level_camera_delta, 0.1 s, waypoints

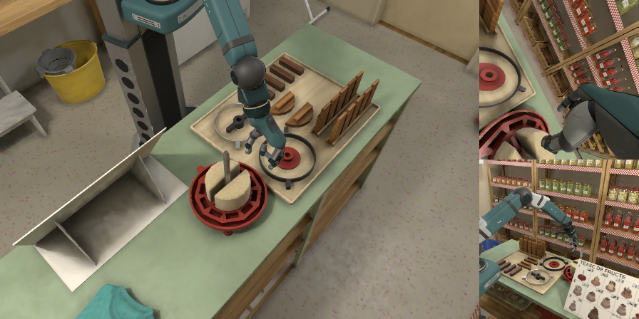R 54 797 546, -31 94 -16, 82 18 -55, 36, tips 15 11 124, 15 82 126, 7 43 74. Base. Camera 992, 0 83 56, 100 0 0

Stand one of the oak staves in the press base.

R540491541501468514499t500500500i500500500m500500499 B500500500
